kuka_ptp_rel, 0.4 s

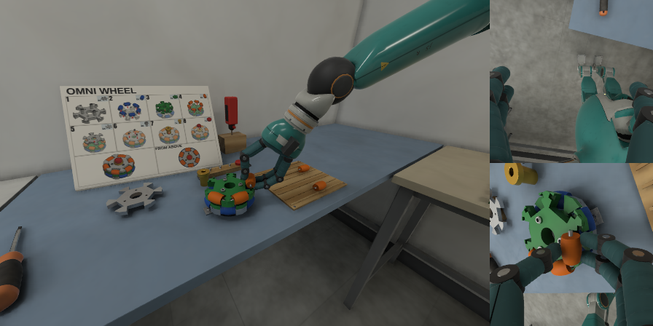R joints 64 93 -82 126 -112 30 4, 415 -281 75, 41 35 -84, -47 -71 -52, 18, tips 0 -18 145, 12 17 146, -12 16 147. L joints 128 79 -78 102 -54 109 -33, 361 239 453, 0 0 -100, 0 -100 0, 126, tips 0 75 145, 12 -74 147, -12 -74 147. Torso joints 482. Base. Head -40 26. Camera 178 -59 269, 69 -58 -43, -64 -77 0

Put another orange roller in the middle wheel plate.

R: PTP_REL {A1 -0.78, A2 -0.53, A3 0.02, A4 -0.13, A5 -1.53, A6 -0.28, A7 1.01}
R: GRIP(2.7)
